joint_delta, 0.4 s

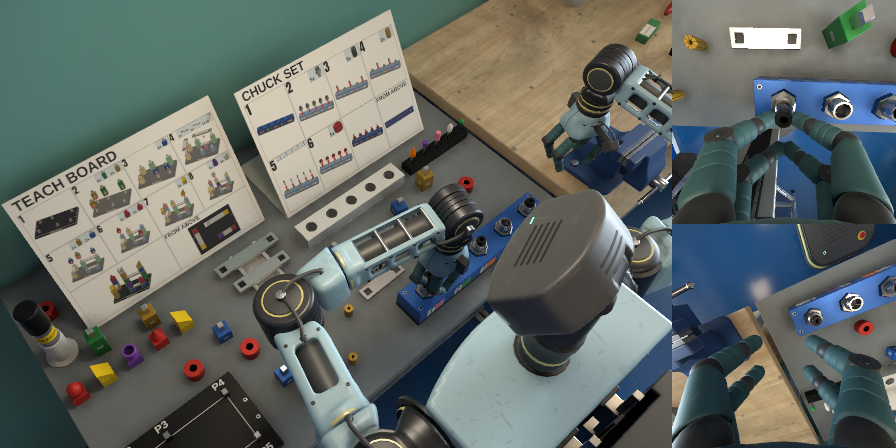R joints 85 109 -72 117 97 -102 -59, 308 -487 191, 0 -1 -100, 38 93 0, 44, tips 19 -30 131, 19 30 131, -19 29 131, -19 -30 131. L joints 81 -6 -84 98 -98 98 15, 298 -122 111, 0 0 -100, 4 -100 0, 12, tips 19 14 130, 19 -15 130, -19 -5 130, -19 6 130. Torso joints 725. Base. Camera -24 393 1119, 44 -37 -82, -64 -77 0

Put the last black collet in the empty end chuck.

Rt500500500i500499500m500500500r500500500 L485503476501482480499488t500490496i500516493m500514492r500486492 B500500500
